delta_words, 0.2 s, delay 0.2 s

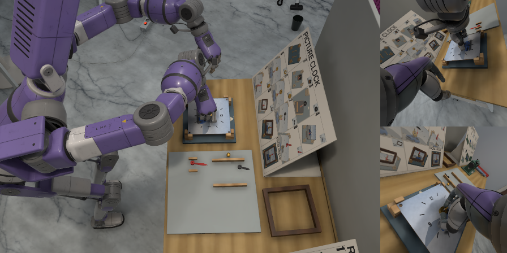R 28 1006 627, 0 100 0, 37 0 -93, 7, tips 17 31 106, 18 62 108, 6 45 62, -10 43 56. L 31 966 820, 0 100 0, -64 1 77, 16, tips 15 -25 125, 15 -68 125, 6 -43 74, -10 -41 66. Base. Camera 1043, -3 86 50, 100 4 0

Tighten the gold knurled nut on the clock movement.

R right 2 near 1 ccw 18 open 1t500499500i500501500m500499501r500500500 L right 1 close 1t500499500i500500500m500500500r500500500
